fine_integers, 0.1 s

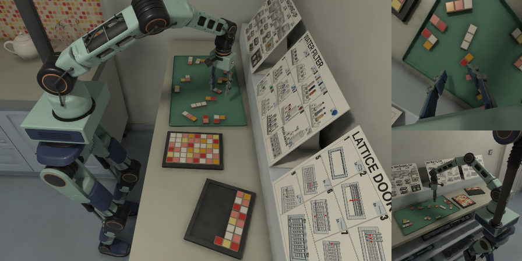R 563 284 83, 0 0 -100, -86 50 0, 61. Base. Camera 515 -697 835, -4 69 -73, 100 7 1
56329,28428,8335,15655,-27226,11,6135,0,0,0

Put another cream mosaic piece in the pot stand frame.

55626,32638,7727,15388,-27360,15,5839,-7,-21,0
